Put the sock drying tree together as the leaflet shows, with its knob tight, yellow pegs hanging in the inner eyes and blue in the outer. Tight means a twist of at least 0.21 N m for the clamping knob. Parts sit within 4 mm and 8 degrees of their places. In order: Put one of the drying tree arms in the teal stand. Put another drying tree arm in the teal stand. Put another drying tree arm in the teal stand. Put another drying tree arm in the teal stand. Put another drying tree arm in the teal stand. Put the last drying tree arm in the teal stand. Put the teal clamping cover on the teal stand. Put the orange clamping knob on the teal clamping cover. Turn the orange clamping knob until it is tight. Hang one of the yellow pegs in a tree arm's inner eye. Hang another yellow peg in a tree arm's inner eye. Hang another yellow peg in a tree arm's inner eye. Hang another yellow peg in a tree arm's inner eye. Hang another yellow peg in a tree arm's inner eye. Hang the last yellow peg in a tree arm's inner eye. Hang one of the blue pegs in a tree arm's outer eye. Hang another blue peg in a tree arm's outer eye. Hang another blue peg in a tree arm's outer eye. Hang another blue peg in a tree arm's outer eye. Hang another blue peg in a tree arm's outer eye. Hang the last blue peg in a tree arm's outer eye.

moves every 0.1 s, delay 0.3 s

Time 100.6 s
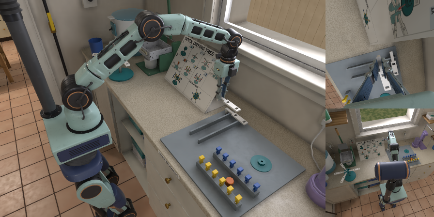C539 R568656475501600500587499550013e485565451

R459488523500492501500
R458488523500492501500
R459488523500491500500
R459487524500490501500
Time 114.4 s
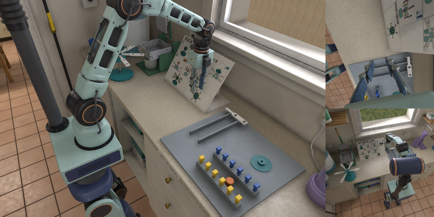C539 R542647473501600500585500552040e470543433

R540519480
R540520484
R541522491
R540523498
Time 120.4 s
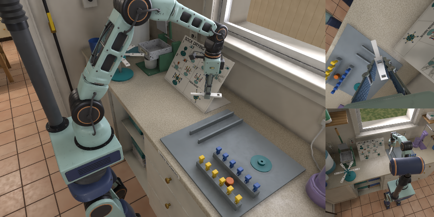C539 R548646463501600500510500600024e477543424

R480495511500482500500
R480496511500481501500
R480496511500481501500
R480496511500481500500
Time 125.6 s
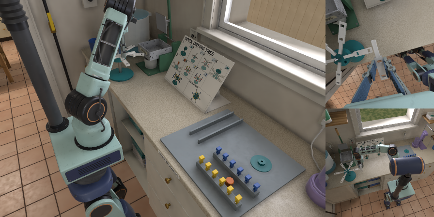C539 R443632539499600499551500414024e463550453

R475500523501481500500
R473500525501482500500
R472501525501484500500
R471508526501490500500
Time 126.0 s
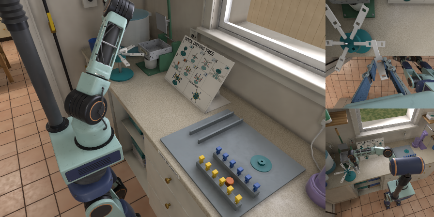C539 R432632548499600498573500432024e460557464

R474513523
R484510514
hold
R500499500
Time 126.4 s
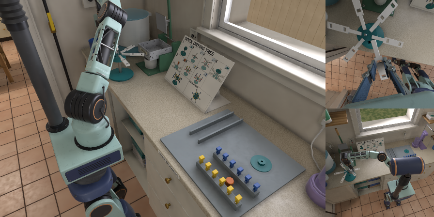C539 R420635560499600499585500447024e451567476

R501499500500500500500
hold
R500500500
R500501500
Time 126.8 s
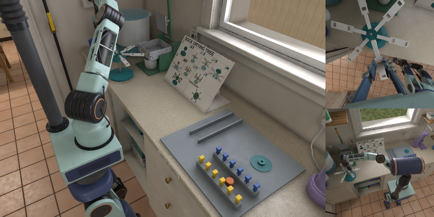C539 R418636562499600500585500447024e447570479

R497511502
R495521504
R497520504
R499512501
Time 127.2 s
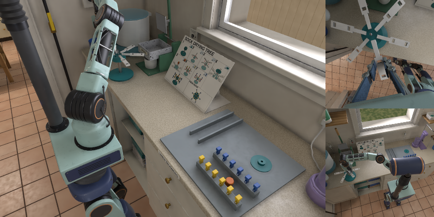C539 R418637562500600499585500447024e447570479

R500506500
R500504500
hold
hold
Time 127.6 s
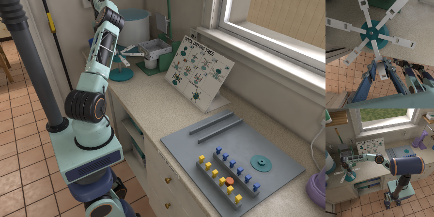C539 R416644563500600499585500447024e447573481

hold
R500500500
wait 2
R499502500
R499504500
R500505500
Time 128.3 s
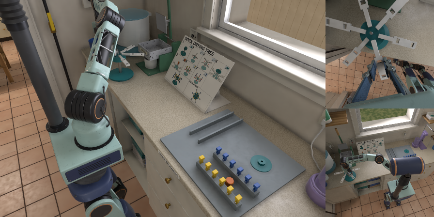C539 R416645563500600499585500447024e447573481

R500504500
R500503500
R500503500
R500503500
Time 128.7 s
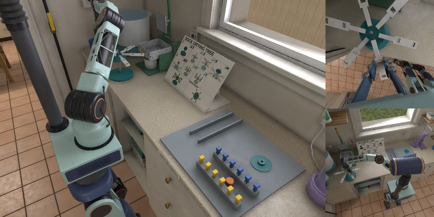C539 R416647563500600499585500447024e447573481

R500502499
R500502499
hold
R500501500
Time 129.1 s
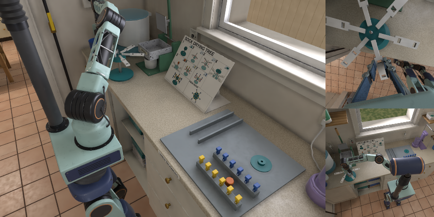C539 R416648563500600499585500447024e447574481

hold
hold
hold
hold
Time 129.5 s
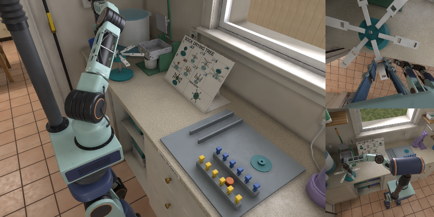C539 R416649563500600499585500447024e448574481

R500502500
R500503500
R500504500
R500503500
R500503500
R500502500
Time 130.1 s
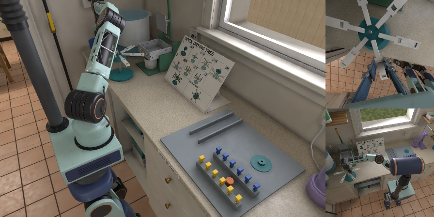C539 R416649563500600499585500447024e448574481

hold
R500501500
hold
hold
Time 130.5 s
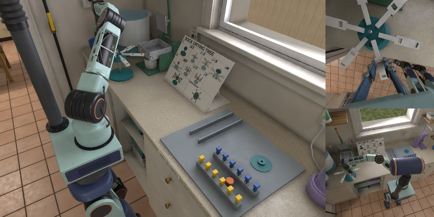C539 R416651563500600499585500447024e448574481

hold
R500502500
R500504500
R500504500
R500504500
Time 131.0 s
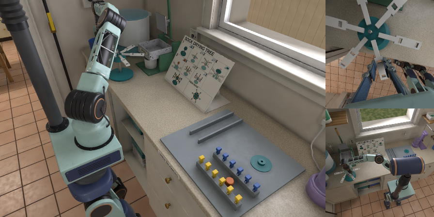C539 R416651563500600499585500447024e448574481

R500504499
R500504500
R500502500
R500502500
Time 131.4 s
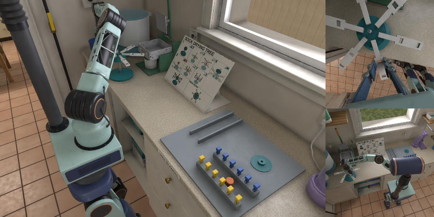C539 R416653563500600499585500447024e448575482

hold
hold
hold
hold
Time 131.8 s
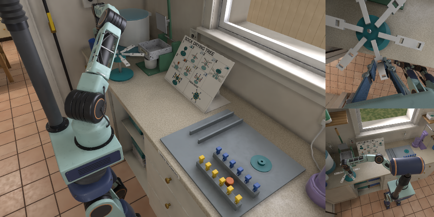C539 R416654563500600500585500447024e448575482

hold
R500502500499500500521
hold
hold
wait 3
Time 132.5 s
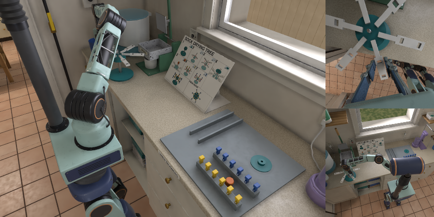C539 R416654563500600499585499447037e448575482

R500495500
R500488500
R499481500
R499476500e499497498
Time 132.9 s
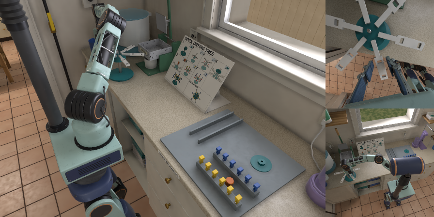C539 R416654563500600499585499447046e448575482

R500476500e499497498
R501480500
R500485500
R500490500
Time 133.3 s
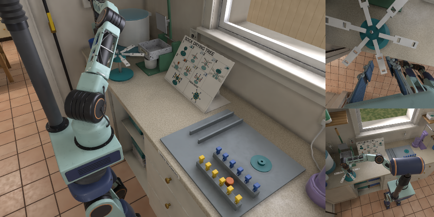C539 R416645563500600499585500447046e447574481

hold
R500499500
hold
hold
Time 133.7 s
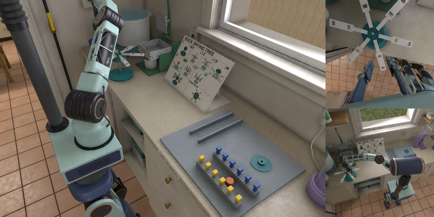C539 R416639563500600499585500447046e446573481

R506500495
R513499489
R520498483500502500500
R523497480500505501500
R527497476500508501500
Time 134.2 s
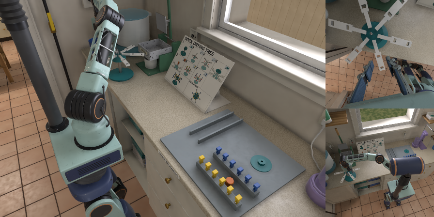C539 R418639562500600499585499447046e447572480

R533497472500510500500
R536497469499512500500
R537497468499513500500
R536498468499513500500
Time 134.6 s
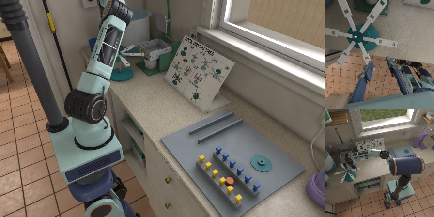C539 R429638552500600500580500440046e457563471

R536498467499514500500
R537497467499515500500
R537496468499516500500
R536497469499517500500
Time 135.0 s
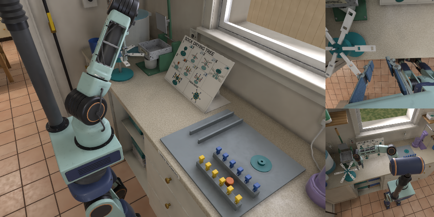C539 R444637538499600499567500425046e465552456

R536497469499516500500
R536497468499517500500
R535498469499517500500
R533498471499516500500
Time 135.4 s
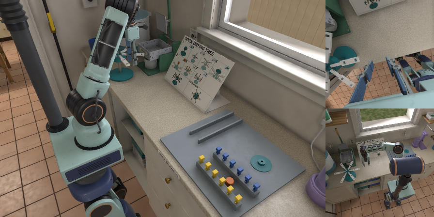C539 R460636524499600500546500411046e467544441

R533498471499517500500
R533499471499517499500
R532500471500517499500
R532500472500517500500
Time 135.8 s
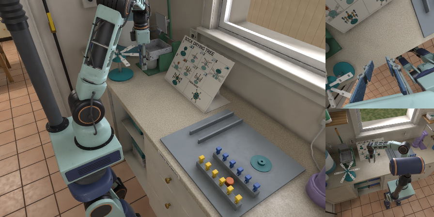C539 R475635510498600500522500402046e465539429

R532500471499517500500
R531501472499516500500
R531502473499516500500
R532502473499517500500
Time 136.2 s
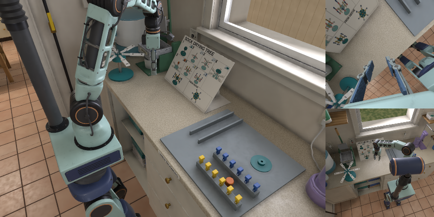C539 R489634497498600500496500400046e461535420

R532503473500517500500
R533504472500517499500
R532504472499517499500
R531504473499517500500
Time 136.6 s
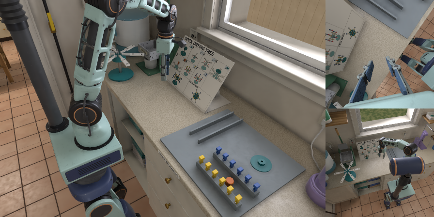C539 R503635485498600500471499404046e461534416

R532505472500517500500e511504492
R533505471500517500500
R533505472499517499500
R533506472499517499500
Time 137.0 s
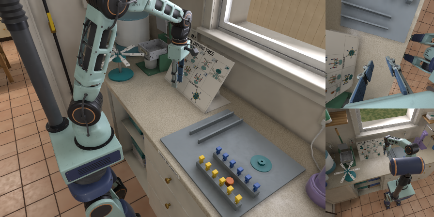C539 R517637473498600500447499415046e463534413

R533507472500516499500
R534508470500516500500
R535507470500517500500
R535508469499517500500
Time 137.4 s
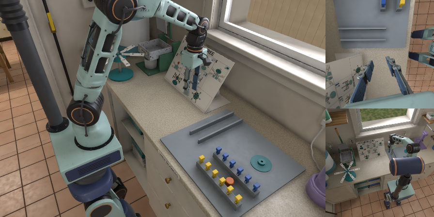C539 R532640460498600500427499432046e468537410

R535508469499516499500
R535508469500516499500
R535508468500516499500
R536508468500515499500
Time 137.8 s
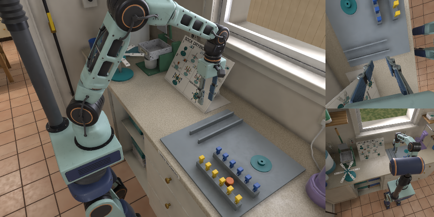C539 R547643446498600500412498453046e476540407

R536508469500514499500
R536508469499513499500
R536508469499512499500
R536508469500511500500
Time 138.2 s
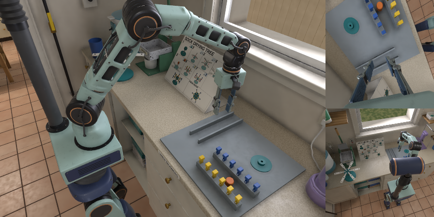C539 R563647432498600501403499475046e485546404

R535509469500510500500
R535513470500507499500
R533518472
R531524475499501499500
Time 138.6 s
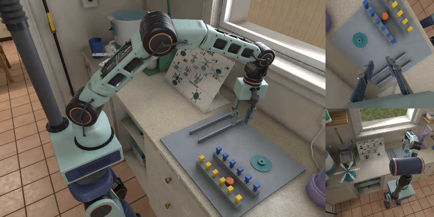C539 R579650418498600501400498493046e495555400

R528530478
R523535483500500499500
R517536487
R513534490
